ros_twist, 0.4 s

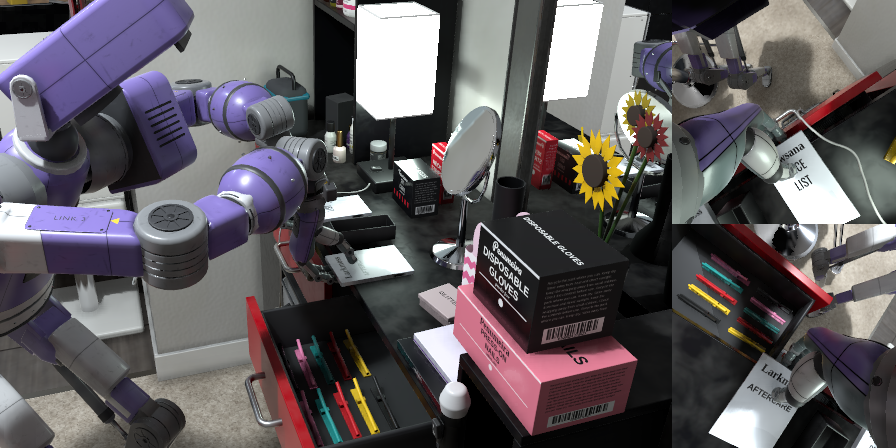R 463 279 135, 51 51 -70, -49 -49 -72, 27, tips 15 26 125, 21 67 125, 4 68 125, -12 69 122. L 301 437 136, 51 50 -69, 49 49 72, 27, tips 15 -26 124, 21 -67 125, 4 -68 125, -12 -69 122. Camera 933 -679 797, -40 79 -47, 89 45 1

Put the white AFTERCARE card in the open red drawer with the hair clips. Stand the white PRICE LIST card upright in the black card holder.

right_twist: {linear: {x: 0.000, y: 0.000, z: 0.000}, angular: {x: 0.00, y: 0.00, z: 0.00}}
right_gripper: {position: 0.011}
right_thumb: {thumb_x: 0.000, thumb_y: 0.016, thumb_z: 0.000}
right_index: {index_x: 0.000, index_y: -0.016, index_z: 0.000}
right_middle: {middle_x: 0.000, middle_y: -0.013, middle_z: 0.000}
right_ring: {ring_x: 0.000, ring_y: -0.017, ring_z: 0.000}
left_twist: {linear: {x: 0.000, y: 0.000, z: 0.000}, angular: {x: 0.00, y: 0.00, z: 0.00}}
left_gripper: {position: 0.012}
left_thumb: {thumb_x: 0.000, thumb_y: -0.013, thumb_z: 0.000}
left_index: {index_x: 0.000, index_y: 0.014, index_z: 0.000}
left_middle: {middle_x: 0.000, middle_y: 0.017, middle_z: 0.000}
left_ring: {ring_x: 0.000, ring_y: 0.016, ring_z: 0.000}
